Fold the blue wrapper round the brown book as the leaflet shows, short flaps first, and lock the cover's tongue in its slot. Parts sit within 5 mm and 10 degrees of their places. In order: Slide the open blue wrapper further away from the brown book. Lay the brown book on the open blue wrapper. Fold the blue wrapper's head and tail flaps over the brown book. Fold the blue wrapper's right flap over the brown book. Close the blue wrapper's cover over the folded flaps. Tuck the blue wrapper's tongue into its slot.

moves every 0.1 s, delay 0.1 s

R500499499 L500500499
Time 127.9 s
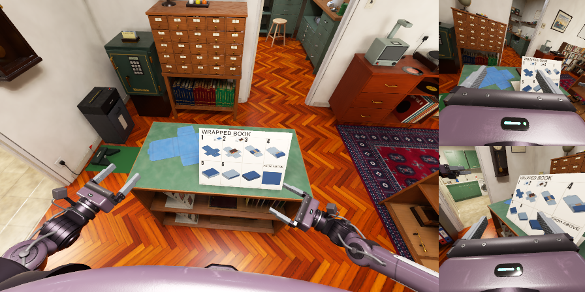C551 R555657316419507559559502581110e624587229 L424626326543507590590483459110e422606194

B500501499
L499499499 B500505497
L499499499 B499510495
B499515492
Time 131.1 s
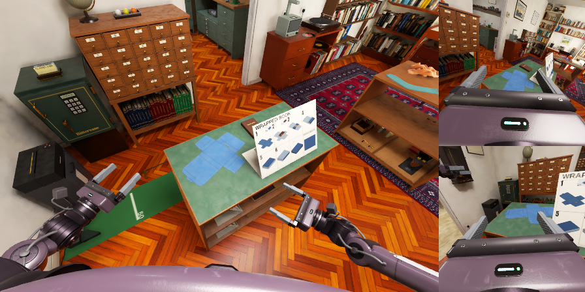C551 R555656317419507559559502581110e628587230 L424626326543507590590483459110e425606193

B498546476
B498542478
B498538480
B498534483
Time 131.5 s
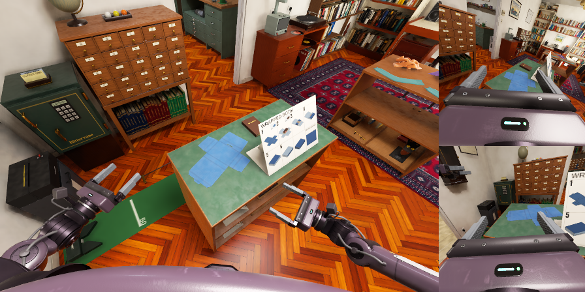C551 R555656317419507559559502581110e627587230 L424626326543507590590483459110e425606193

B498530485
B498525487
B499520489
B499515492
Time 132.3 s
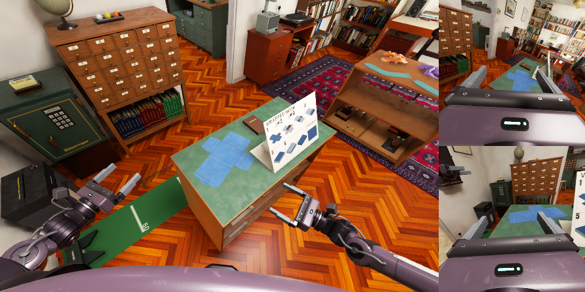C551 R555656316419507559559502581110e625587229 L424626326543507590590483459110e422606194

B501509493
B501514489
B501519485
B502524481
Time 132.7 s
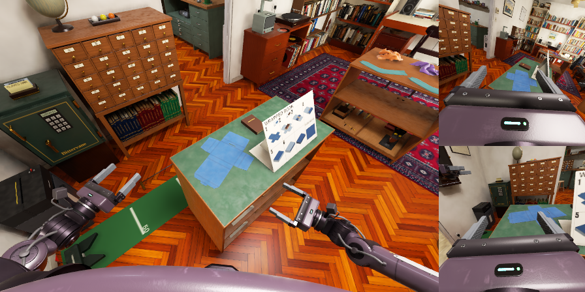C551 R554657316419507558559502581110e624587230 L423626326543508590590483459110e422606193

B503529478
B503533475
B503536471
B504540468
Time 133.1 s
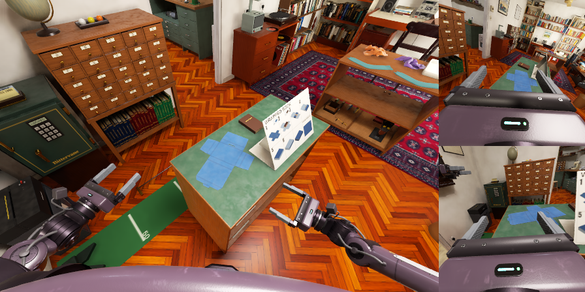C551 R555657317419507558559502581110e626587230 L424626326543507590590483459110e424606193

B504544465
B504548463
B505552460
B506555458
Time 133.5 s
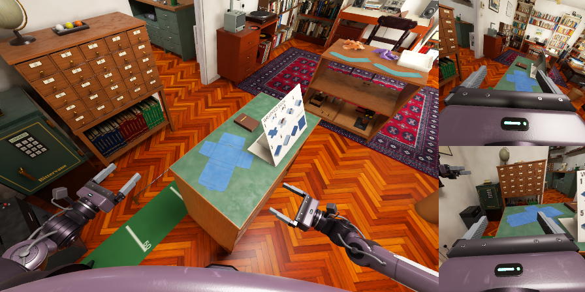C551 R555657317419507559559502581110e624587229 L423626326543507590590483459110e421606194

B506557455
B506559453
B507561452
B507563451
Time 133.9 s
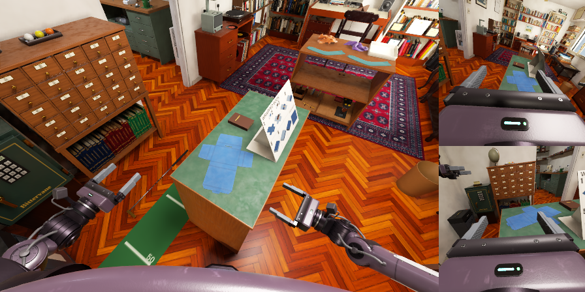C551 R555656317419507559559502581110e627587231 L424626326543507590590483459110e425606192

B507565450
B507566448
B507566448
B508567448
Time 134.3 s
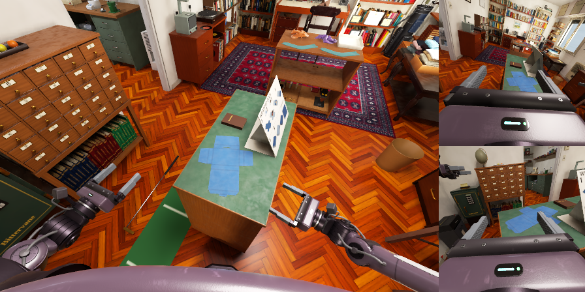C551 R555656317419507559559502581110e628587231 L424626326543507590590483459110e426606192

B508567448
B507566447
B507566448
B507565449
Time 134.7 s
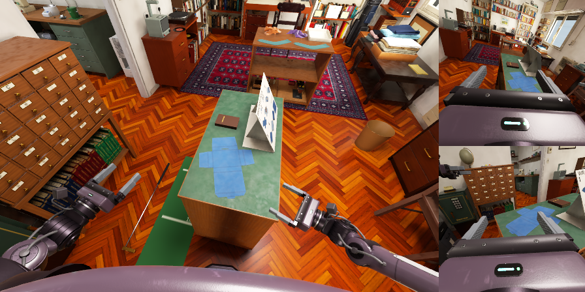C551 R555656317419507559559502581110e628587231 L424626326543507590590483459110e426606192

B507564450
B507562452
B507560453
B506557455
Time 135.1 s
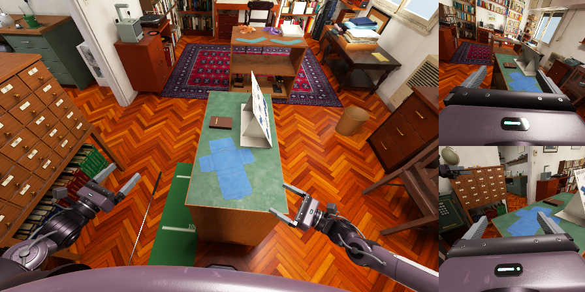C551 R555656317419507559559502581110e625587229 L424626326543507590590483459110e422606194

B505555457
B505552459
B505551461
B504547466
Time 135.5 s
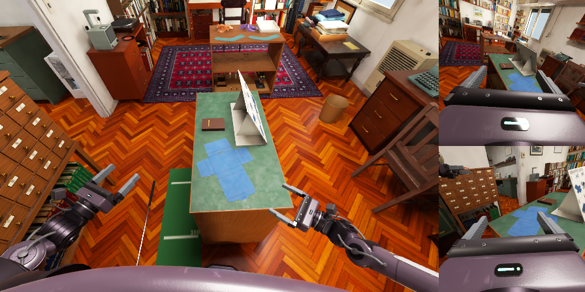C551 R551657316419506559559503581110e620587230 L420625325543508590590484459110e418606191

B503542468
B504538471
B504533474
B503527477
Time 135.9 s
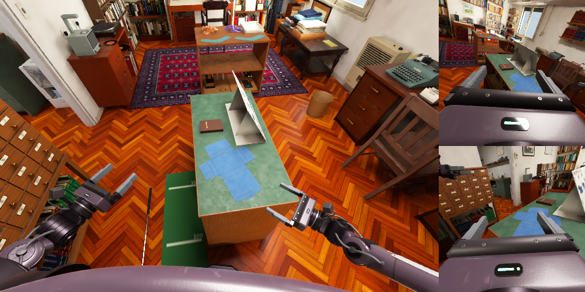C551 R552656317419507558559502581110e624587231 L420626327543507590589483459110e420607194

B502523480
B501519484
B501515488
B501511492
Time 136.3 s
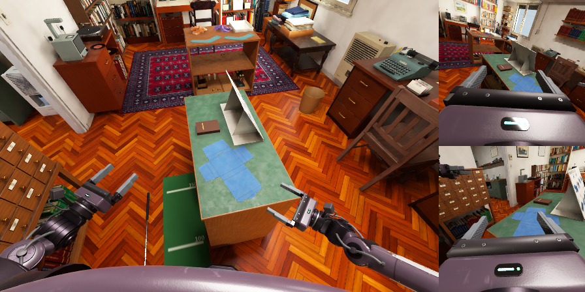C551 R551657317419507558559502581110e620587230 L420626326543507590590483459110e416606195

B500506496
hold
hold
hold
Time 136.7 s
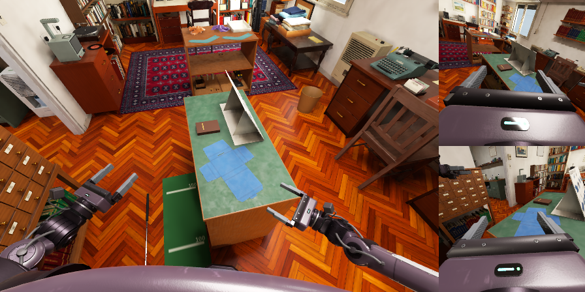C551 R551657317419507558559502581110e620587229 L420626326543507590590483459110e416607195

hold
hold
hold
hold
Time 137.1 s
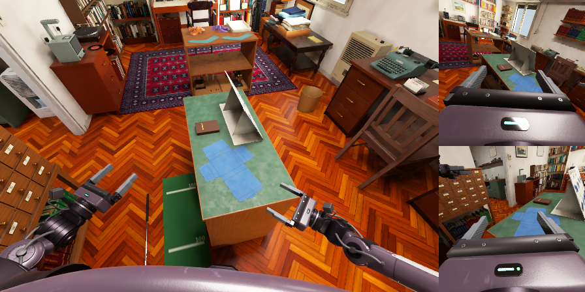C551 R550657317419507558559502581110e620587230 L419626326543507590590483459110e416607195

hold
hold
hold
R498500499 L498501499 B501503496
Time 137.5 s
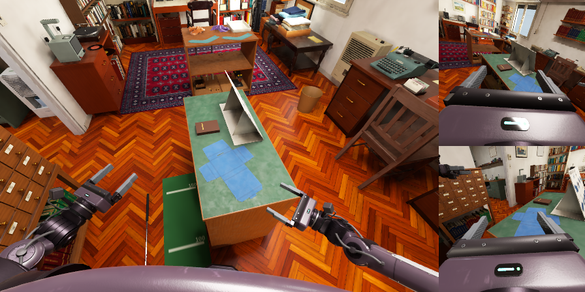C551 R551657317419507558559502581110e620587230 L419626326543507590590483459110e416607195

B503514485
B507529469
B510540458
B510542456
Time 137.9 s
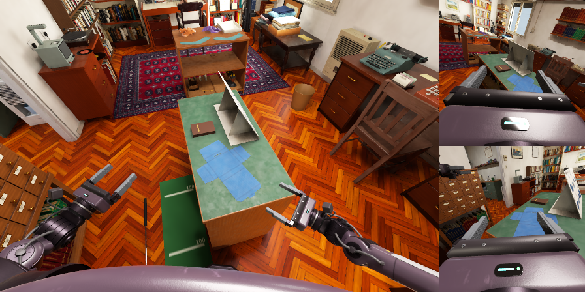C551 R549657317419507558559502581110e617587231 L418625327542507590590483459110e413607196

B508535463
B505523475
hold
B500499500
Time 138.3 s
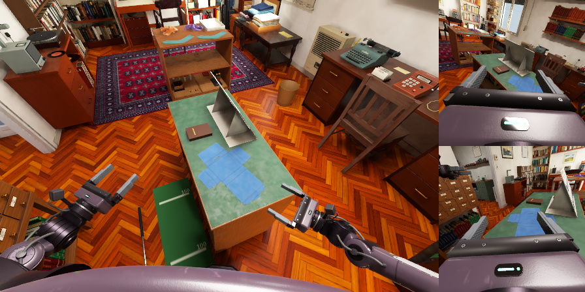C551 R555656314419507559559502581110e626587225 L423626324543507590589483459110e423606190

B499498500
B500501498
B501503497
B502505496
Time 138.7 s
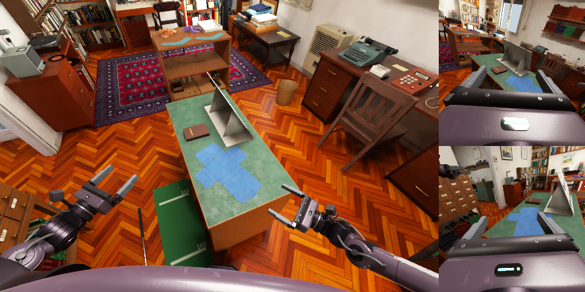C551 R552657314419507558559503581110e622587226 L421626324543508590590483459110e418606191

B502506495
B501506494
B501506493
B502507492
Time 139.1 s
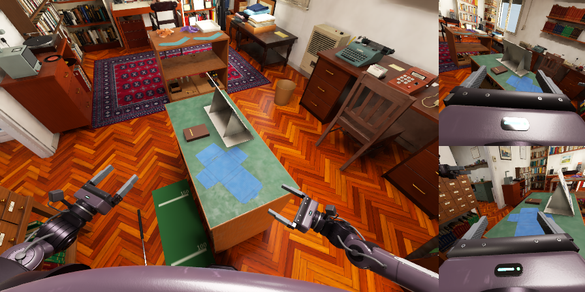C551 R552657315419507559559502581110e622587227 L421626324543507590590483459110e419606191

B502508491
B502509491
B502509491
B502509490
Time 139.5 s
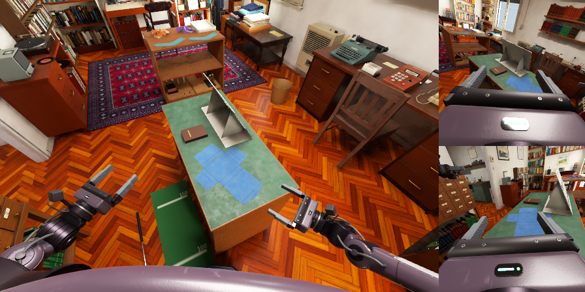C551 R552657314419507558559502581110e622587226 L421626324543507590590483459110e419606191

B502510490
B502510489
B502510489
B502510489
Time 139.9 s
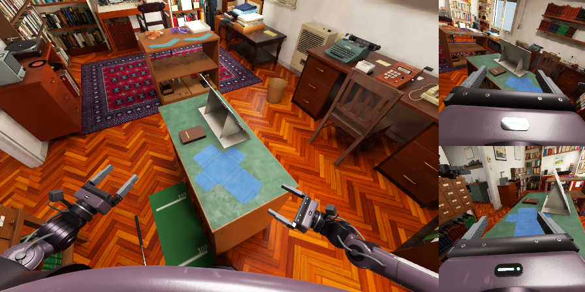C551 R552657314419507559559502581110e622587226 L421626324543507590590483459110e419606191

B502510489
B503510489
B503510489
B502510490
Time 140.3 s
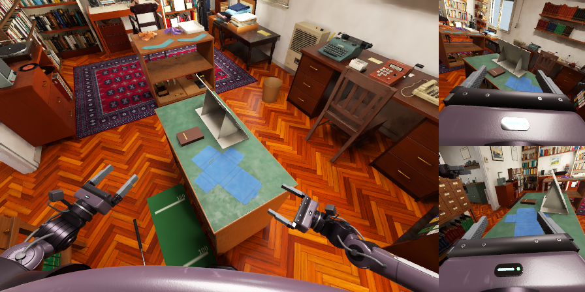C551 R552657315419507559559502581110e623587227 L421626324543507590590483459110e420606191

B502510490
B502509490
B502509490
B502508491
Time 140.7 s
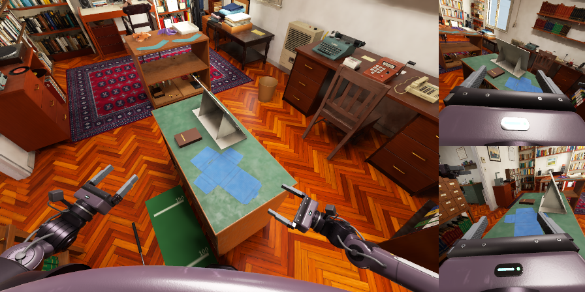C551 R552657314419507559559502581110e622587227 L421626324543507590590483459110e419606191

B502508492
B501507493
B501507493
B501506494
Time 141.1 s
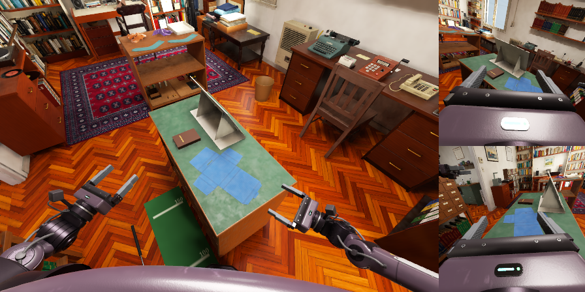C551 R552657314419507559559502581110e622587226 L421626324543507590590483459110e419606191

B501505495
B501504495
B501503496
B501502497
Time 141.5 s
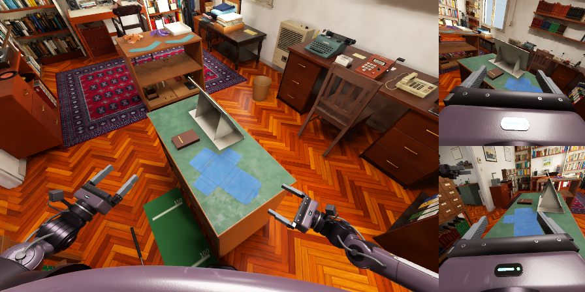C551 R553657314419507559559502581110e622587227 L421626324543507590590483459110e419606191

B500502498
hold
hold
hold
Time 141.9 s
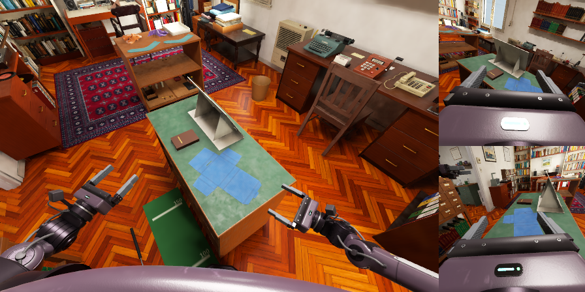C551 R552657314419507559559502581110e622587227 L421626324543507590590483459110e419606191

hold
hold
hold
hold
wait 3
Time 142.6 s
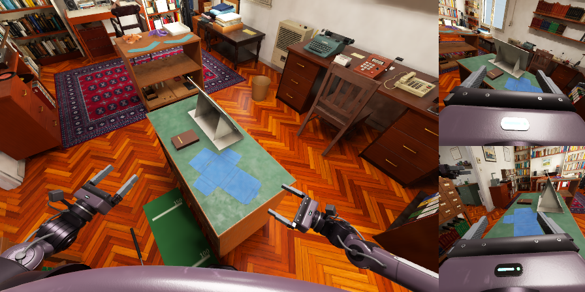C551 R552657314419507559559502581110e622587226 L421626324543507590590483459110e419606191

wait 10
L499501499
L500501501500501498500
L502501504499501496500
L504502508498502495500
L506502511497503493500
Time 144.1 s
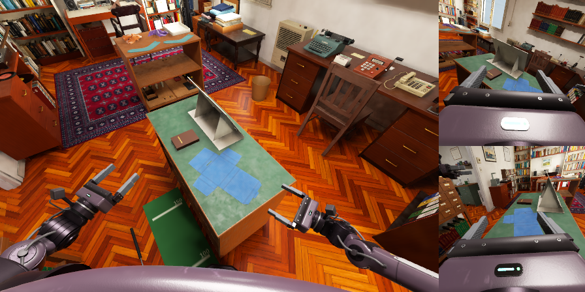C551 R552657315419507559559502581110e622587227 L423626326545507589588478458110e418607194

L508502513496503491500e491508517
L510501515495504489500e488508520
L512501518494505488500e488509525
L512501520493506487500e487510529
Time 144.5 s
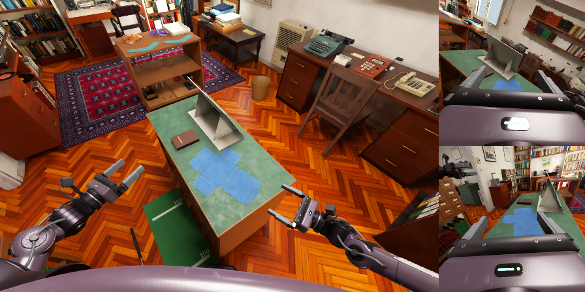C551 R552657314419507559559502581110e622587227 L427626332550506586581463455110e414609199

L513501522491506486500e485509531
L514500524489506486500e484508534
L513499526488506486500e483505538
L512499527486506486500e482502541
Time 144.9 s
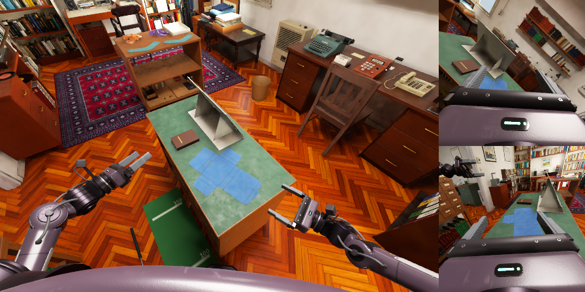C551 R552656314419507559559502581110e622586226 L434626343559506580567441455110e408612211

L509499528485506487500e482500543
L506498529483505488500e481496545
L504496529482504490500e481492545
L504495527483504493500e481487546
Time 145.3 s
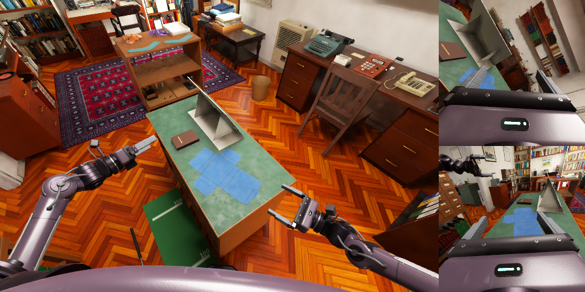C551 R552657314419507559559502581110e622586226 L438624359568513572547417470110e397610232

L507494524487505498500e482483545
L514495519492507506500e482479544
L520498512498510513500e483476541
L519501505502512517500e485474537
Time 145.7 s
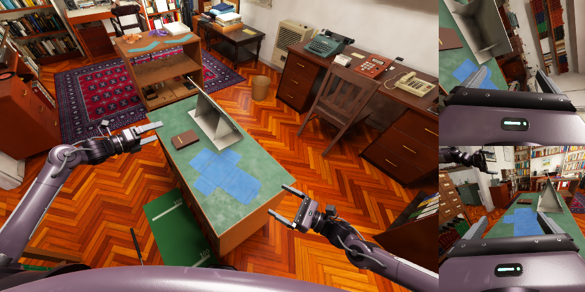C551 R552657314419507559559502581110e622586226 L444622367574525563549416477110e390604244

L512504501503512519500e487471534
L503506499504511520500e488469530
L495506498504510520500e490469527
L490505497505510520500e492471524
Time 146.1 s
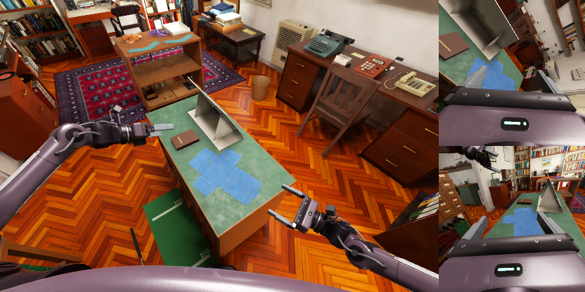C551 R552657314419507559559502581110e622586226 L448624369573545551566434463110e382590256

L489502496506511518500e495474521
L489500494506512516500e497475518
L487499492506512515500e498477517
L483499491506511515500e498479513
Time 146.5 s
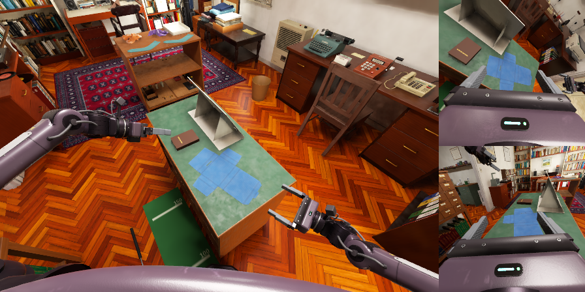C551 R552657314419507559559502581110e622587226 L443624367566561543573461444110e376573262

L479500491505510514500e498479508
L475500490504509512500e498480507
L472500490504508511500e499485504
L470501489503506511500e499487501
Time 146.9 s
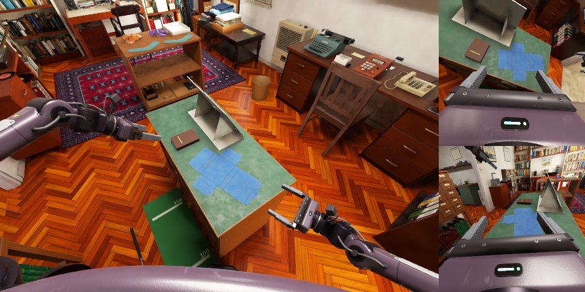C551 R552656314419507559559502581110e622586226 L434624364560570539570477433110e374564262

L469502488502505510500e498485502
L469502488502505509500e499488498
L470501487502504508500e498491498
L471503486501503507500e498491497
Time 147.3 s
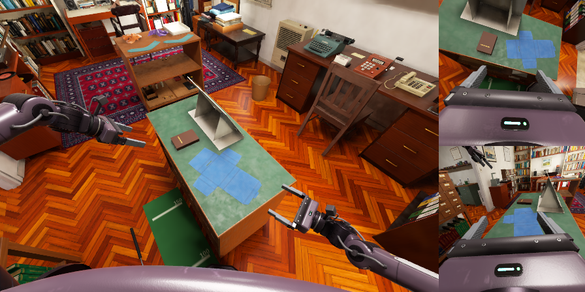C551 R552657314419507559559502581110e622586226 L420624358551578537567492426110e371556257

L473503486501503505500e499494497
L476503486501503504500e499497496
L478505486500502503500e499497497
L481504487500502503500e499497498
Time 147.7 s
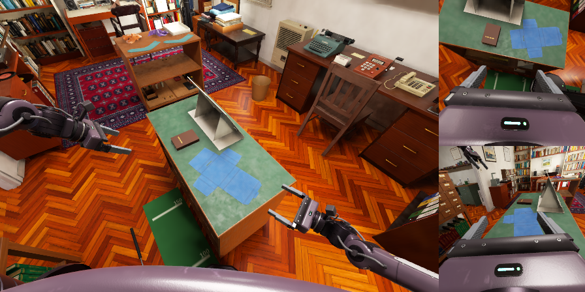C551 R553657314419507559559502581110e622586226 L409625353547581536564497423110e370553252

L483504487
L485505488500501502500
L488506489
L490504490501501501500
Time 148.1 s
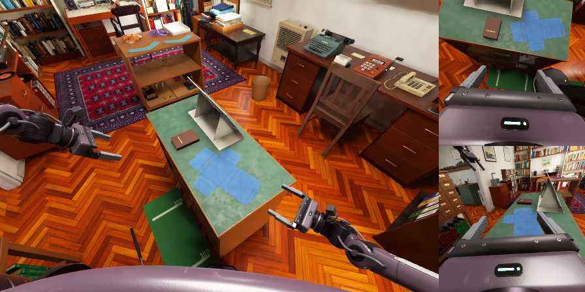C551 R553657314419507559559502581110e622587226 L403627348545582536563499422110e369552247

L492504491501502500500
L493503493
L495503495
L497503496
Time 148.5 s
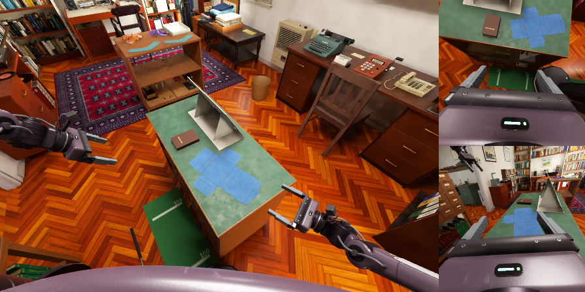C551 R553657314419507559559502581110e622587226 L400628345545582536562500421110e369552245

L498502497
hold
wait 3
L498502498
L497502498
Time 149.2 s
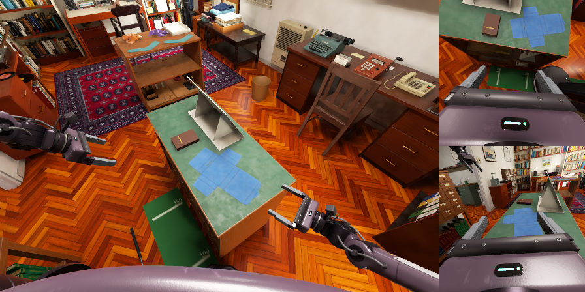C551 R553657314419507559559502581110e622587226 L400628345545582535562500421110e369552245

hold
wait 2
B500500499
B500500495
B500500491
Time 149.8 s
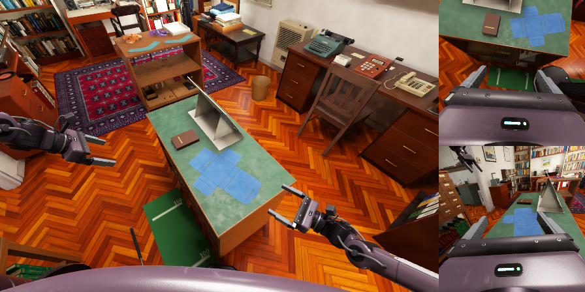C551 R553657314419507559559502581110e622587226 L400628344545582535562500421110e369552245

B500500488
B500500486
B500500485
B500499486
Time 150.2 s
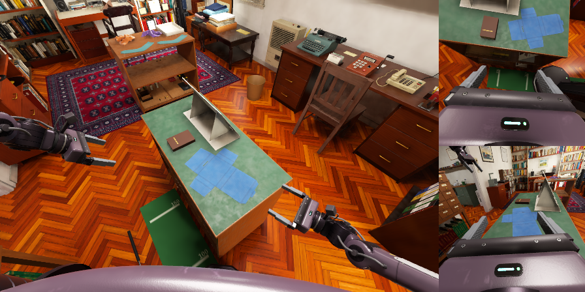C551 R553657314419507559559502581110e622587225 L400628344545582535562500421110e369552245

B500499488
B500500490
B500500493
hold
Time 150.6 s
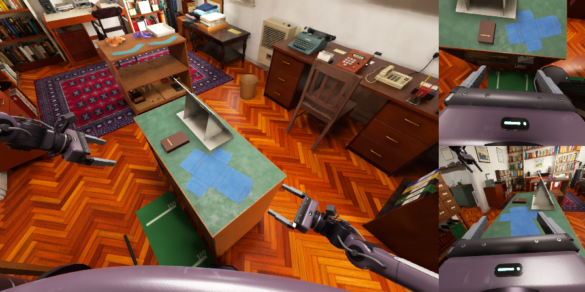C551 R553657314419507559559502581110e622587226 L400628344545582535562500421110e369552245

hold
hold
hold
hold
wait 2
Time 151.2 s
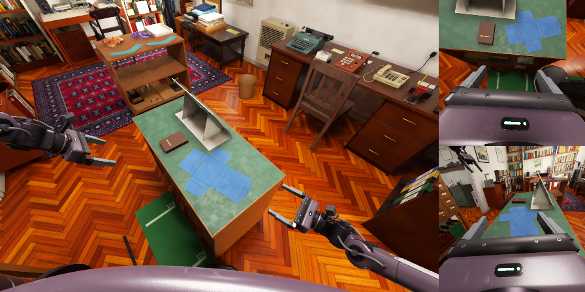C551 R553657314419507559559502581110e622587226 L400628344545582535562500421110e369552245

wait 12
R500499506499499498460 L505501503
R502497515498498495460 L513502508500501499500
R504494527496497491460 L525503515500503498500
R506492538495496489500 L534504521500504498500
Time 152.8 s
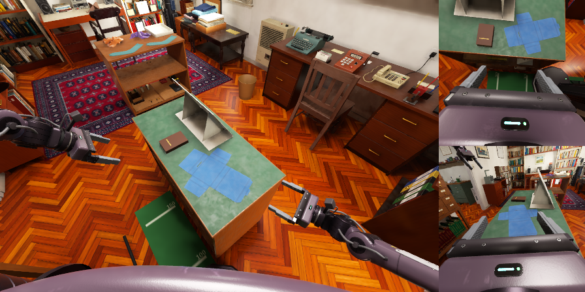C551 R554655322418515556557501582096e624584230 L406629349547581534560499420110e370553250

R507491544494495487460 L540503524500504499500
R507491545493494486460 L543502524500504499500
R507490544493494485473 L544502521500504499500
R508490544493494485500 L544502518500504499500
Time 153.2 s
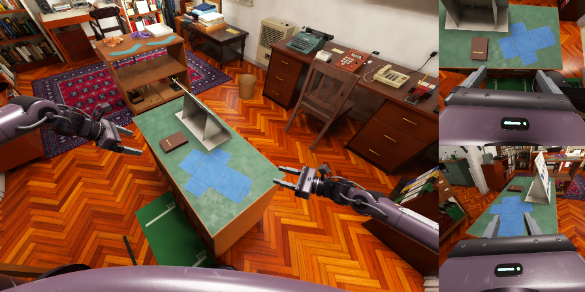C551 R557651341419536547549498587040e623581242 L426630359551581531554498416110e374555263

R508490544493494486500 L544500517500504500500
R508488544494495486500 L545500516500504500500e523500540
R508485542494495485500 L546499514500504500500
R510481537493494485500 L546499512501504501500
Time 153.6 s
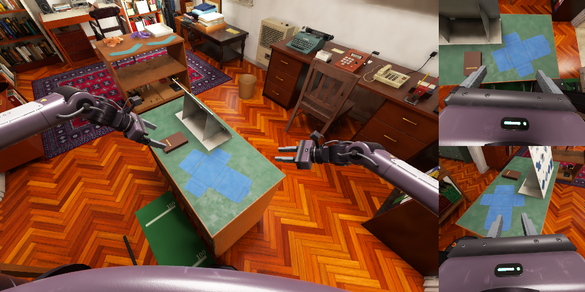C551 R562647362426557535541497591040e616577263 L446630367552581527549497413110e381556277

R512470525493494485500 L547499510501504501500
R513461510494495486500 L547498508501504501500
R512461490494495486500 L546497505501504501500
R510466476494495487500 L543497503501504501500
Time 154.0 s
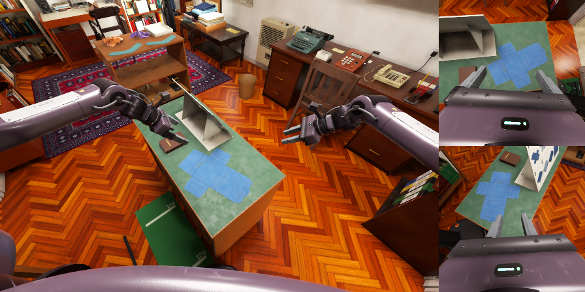C551 R567634368436573525534498594040e611567274 L465630371553581524544499410110e388557286

R507475476495496491500 L532498502501503501500
R502486482497498494500 L519499501
R498495489498499497500 L507501501500501500500
R497499495499499499500
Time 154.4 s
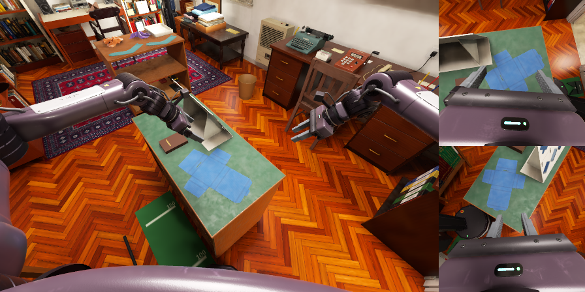C551 R570624361445582518529499596040e614557272 L478629373552582523540500409110e396557294

hold
hold
hold
hold
